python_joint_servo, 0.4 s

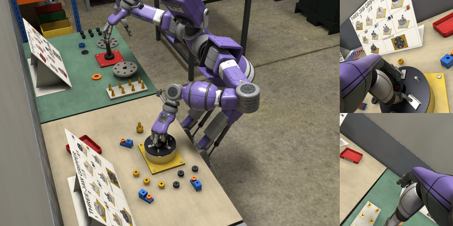R joints 133 48 -52 125 -94 115 -109, 422 -155 331, 0 0 -100, 100 0 0, 96, tips 15 -12 123, 21 106 124, 4 106 125, -13 107 122. L joints 140 86 -113 132 51 -80 83, 445 357 89, 0 0 -100, -85 -53 0, 22, tips 15 -28 124, 25 -65 125, 7 -65 125, -10 -42 57. Torso joints 358. Base. Camera 888 1447 1211, -32 -70 -64, -90 43 -2
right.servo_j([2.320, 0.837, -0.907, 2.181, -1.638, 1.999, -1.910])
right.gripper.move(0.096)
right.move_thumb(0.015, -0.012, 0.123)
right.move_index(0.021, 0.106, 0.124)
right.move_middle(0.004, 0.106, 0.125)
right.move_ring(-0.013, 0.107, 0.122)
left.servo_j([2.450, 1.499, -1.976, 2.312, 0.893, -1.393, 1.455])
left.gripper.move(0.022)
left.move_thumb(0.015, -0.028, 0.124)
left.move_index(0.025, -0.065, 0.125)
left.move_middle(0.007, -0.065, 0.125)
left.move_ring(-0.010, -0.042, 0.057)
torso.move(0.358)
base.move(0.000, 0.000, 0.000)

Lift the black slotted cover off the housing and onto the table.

left.servo_j([2.505, 1.500, -1.894, 2.310, 0.995, -1.469, 1.392])
left.gripper.move(0.007)
left.move_thumb(0.019, -0.053, 0.115)
left.move_index(0.022, -0.052, 0.121)
left.move_middle(0.006, -0.053, 0.120)
